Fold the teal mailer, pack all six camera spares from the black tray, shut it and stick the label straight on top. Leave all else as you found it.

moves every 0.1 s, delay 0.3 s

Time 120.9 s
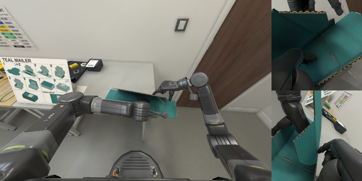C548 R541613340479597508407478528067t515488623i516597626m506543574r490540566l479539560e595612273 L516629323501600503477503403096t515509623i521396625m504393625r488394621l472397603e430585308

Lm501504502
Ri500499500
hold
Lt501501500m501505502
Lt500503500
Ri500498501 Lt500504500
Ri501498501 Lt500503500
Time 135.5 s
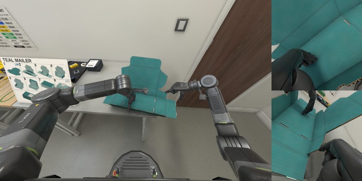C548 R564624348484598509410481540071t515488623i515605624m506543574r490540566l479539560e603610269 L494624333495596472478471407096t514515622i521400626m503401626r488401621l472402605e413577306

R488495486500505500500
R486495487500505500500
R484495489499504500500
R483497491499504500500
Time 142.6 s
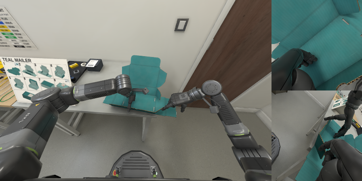C548 R556620321491600502401491505071t515488623i516604624m506543574r490540566l479539560e611606261 L494624333494596472479471407096t515514622i521400626m503399626r488401621l472402605e413577306

R484499510500500502500i500497501
R483499506i500498501
R482498503500500500500i500498501
R481498501i501498501
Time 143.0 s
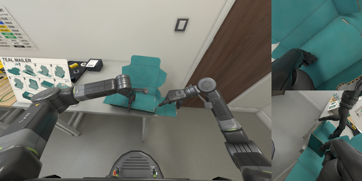C548 R551619327486599502401486505070t515488623i514602624m506543574r490540566l479539560e607608266 L494624333494596472479471407096t515514622i521400626m503399626r488401621l472402605e413577306

R481498500500500497500
R482498499500500495500i501500500
R488499500
Ri501502499
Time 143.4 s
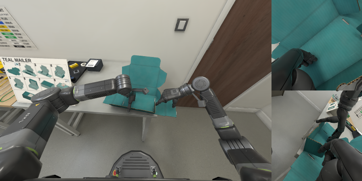C548 R544619328486599502401486505067t515488623i514597626m506543574r490540566l479539560e604609269 L494624333494596472479471407096t515514622i521400626m503399626r488401621l472402605e413577306

R499500501i501503499
hold
hold
Ri500501500
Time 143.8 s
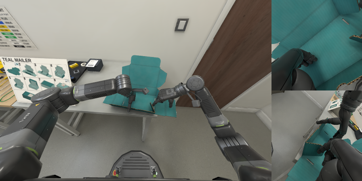C548 R540618327490599502401490505067t515488623i515596626m506543574r490540566l479539560e602609272 L494624333495596472478472407096t515514622i521400626m503399626r488401621l472402605e413577306

hold
hold
Ri500500501
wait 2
Ri500501499
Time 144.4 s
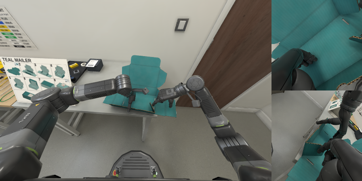C548 R540618327490599502401490505067t515488623i516597626m506543574r490540566l479539560e602609272 L494624333495596472478472407096t515514622i521400626m503399626r488401621l472402605e413577306

Ri500503499
Ri500506498
Ri500509497
Ri500511496
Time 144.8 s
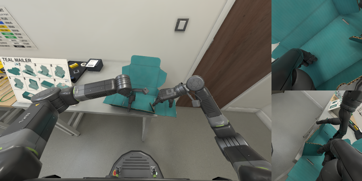C548 R540618327490599502401490505066t515488623i516595627m506543574r490540566l479539560e602609272 L494624333495596472478472407096t515514622i521400626m503399626r488401621l472402605e413577306

Ri500512496
Ri500512496
Ri500511496
Ri500509496
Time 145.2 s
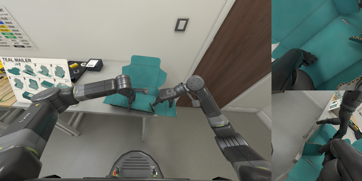C548 R540618327490599502401490505067t515488623i515597626m506543574r490540566l479539560e602609272 L494624333495596472478472407096t515514622i521400626m503399626r488401621l472402605e413577306

hold
hold
R510499504i500504498e501499499
R521498506
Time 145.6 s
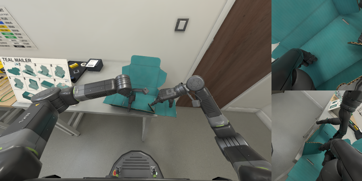C548 R540618327490599502401490505072t515488623i515607623m506543574r490540566l479539560e602609272 L494624333495596472478472407096t515514622i521400626m503399626r488401621l472402605e413577306

R530498507499501501500i500503498
R532500505499502501500
R533501500500504502500i500501500
R533502496500507501500i500499500
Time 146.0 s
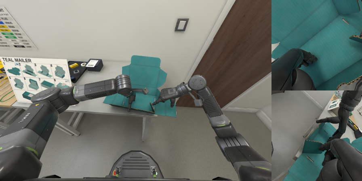C548 R545618328490599502401490505072t515488623i515607623m506543574r490540566l479539560e605608271 L494624333495596472478472407096t515514622i521400626m503399626r488401621l472402605e413577306

R532503494500509501500
R530504494500509502500
R527504496500506503500
R524504499501503504500
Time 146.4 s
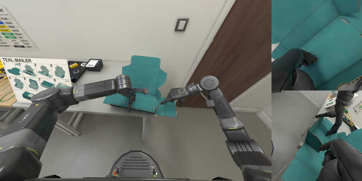C548 R557618328488599503401487510072t515488623i515606623m506543574r490540566l479539560e610606265 L494624333495596472478472407096t515514622i521400626m503399626r488401621l472402605e413577306

R523503501502501507500
R523503501502500510500
R523503501502500514500
R521503501503500516500
